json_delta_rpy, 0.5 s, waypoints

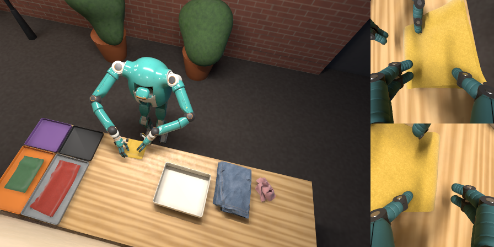R 598 -24 839, 38 48 -79, 86 15 50, 66, tips 0 -43 146, 12 41 147, -12 41 146. L 524 80 839, 38 -48 -79, -85 15 -50, 67, tips 0 43 146, 12 -41 146, -12 -41 146. Base. Camera 1102 514 2483, -48 -6 -87, -23 97 5

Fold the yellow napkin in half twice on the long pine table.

{"right": {"position": {"x": 2.1, "y": 0.7, "z": -2.0}, "rotation": {"roll": 0.0, "pitch": -0.5, "yaw": 0.5}, "thumb": {"thumb_x": 0.0, "thumb_y": 0.1, "thumb_z": -1.0}, "index": {"index_x": 0.0, "index_y": -0.1, "index_z": 0.1}, "middle": {"middle_x": 0.0, "middle_y": 0.1, "middle_z": 0.0}}, "left": {"position": {"x": 1.2, "y": 0.1, "z": -2.5}, "rotation": {"roll": 0.1, "pitch": -0.3, "yaw": 0.1}, "thumb": {"thumb_x": 0.0, "thumb_y": 0.2, "thumb_z": 0.1}, "index": {"index_x": 0.0, "index_y": -0.4, "index_z": 0.0}, "middle": {"middle_x": 0.0, "middle_y": 0.3, "middle_z": 0.0}}, "base": {"forward": 0.1, "left": 0.0, "turn_left": 0.0}}
